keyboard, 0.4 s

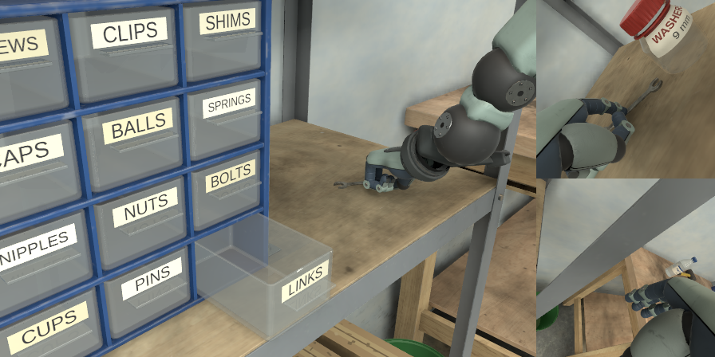R 428 116 734, 0 100 0, -1 0 100, 81, tips 13 -10 103, 18 89 104, 3 90 105, -11 90 102. L 172 344 702, -11 97 21, 46 24 -85, 0, tips 28 -65 79, 25 -93 102, 4 -34 53, -8 -32 49. Camera 339, 0 40 91, 100 -1 0

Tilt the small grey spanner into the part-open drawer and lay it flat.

R> a1 L> d2 f1 s41 e16 index 0 1 1
